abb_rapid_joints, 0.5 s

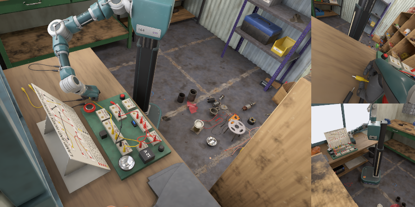R joints 45 53 -68 90 100 -89 -99, 381 -222 793, -12 -10 -99, -66 75 0, 9, tips 18 30 107, 18 64 108, 6 43 74, -10 40 66, -21 39 60. Torso joints 724. Base. Camera 1211 182 1791, -67 -3 -74, -19 97 14
MoveAbsJ [45.2,53.4,-67.9,89.9,99.7,-89.0,-98.8], vmax, fine, tool0;
g_MoveTo 9.0;
Set_thumb [18.0,29.8,106.5];
Set_index [17.8,64.4,107.8];
Set_middle [5.9,43.3,73.8];
Set_ring [-10.2,39.8,65.7];
Set_little [-21.0,38.6,60.0];
Set_torso [724.3];
Set_base [0.0,0.0,0.0];

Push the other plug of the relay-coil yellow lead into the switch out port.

MoveAbsJ [44.3,52.7,-68.2,88.4,98.9,-88.2,-100.0], vmax, fine, tool0;
g_MoveTo 9.1;
Set_thumb [18.0,29.9,106.5];
Set_index [17.1,64.2,107.7];
Set_middle [5.7,43.8,73.9];
Set_ring [-10.3,40.0,65.4];
Set_little [-20.8,38.6,60.0];
Set_base [0.1,0.0,0.0];
